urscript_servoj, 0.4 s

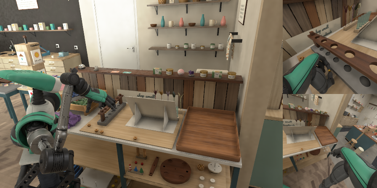R joints 92 72 -20 105 -83 115 -141, 362 -342 504, -1 26 -97, 100 0 -1, 96, tips 15 -12 123, 21 106 124, 4 106 125, -13 107 122, -28 104 102. L joints -14 55 25 98 68 -52 24, 469 490 58, 18 -39 -91, -90 -43 0, 0, tips 17 -35 106, 19 -54 108, 7 -43 66, -9 -41 58, -21 -40 53. Torso joints 254. Base. Camera 303 -1188 924, 28 87 -40, 95 -32 -5
servoj([1.6008, 1.2547, -0.3485, 1.8299, -1.4504, 2.0128, -2.4657]) # right
rq_move(0) # right
set_thumb([0.015, -0.012, 0.123]) # right
set_index([0.021, 0.106, 0.124]) # right
set_middle([0.004, 0.106, 0.125]) # right
set_ring([-0.013, 0.107, 0.122]) # right
set_little([-0.028, 0.104, 0.102]) # right
servoj([-0.2510, 0.9586, 0.4426, 1.7176, 1.1832, -0.9113, 0.4116]) # left
rq_move(255) # left
set_thumb([0.017, -0.035, 0.106]) # left
set_index([0.019, -0.054, 0.108]) # left
set_middle([0.007, -0.043, 0.066]) # left
set_ring([-0.009, -0.041, 0.058]) # left
set_little([-0.021, -0.040, 0.053]) # left
set_torso([0.254])
set_base([0.000, 0.000, 0.0000])

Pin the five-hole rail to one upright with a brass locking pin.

servoj([-0.2715, 0.9419, 0.5917, 1.7404, 1.2156, -0.9908, 0.5136]) # left
set_thumb([0.018, -0.040, 0.104]) # left
set_index([0.020, -0.048, 0.105]) # left
set_middle([0.007, -0.044, 0.063]) # left
set_ring([-0.010, -0.041, 0.057]) # left
set_little([-0.021, -0.041, 0.052]) # left
